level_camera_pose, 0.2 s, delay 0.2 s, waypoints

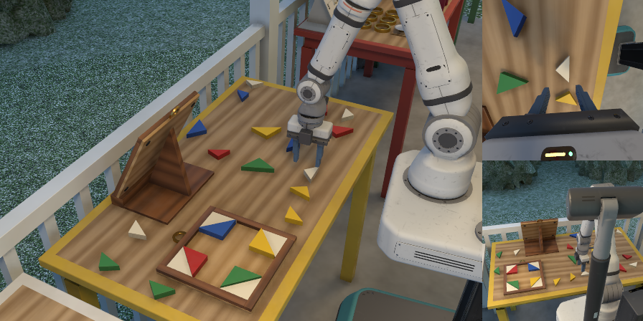R 174 883 1186, 0 100 -1, 92 0 -39, 52. Base. Camera 960, 0 60 80, 100 1 0
R543721547500600499592500461052 B500500500

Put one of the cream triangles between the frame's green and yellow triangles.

R546728553500600500590500456054
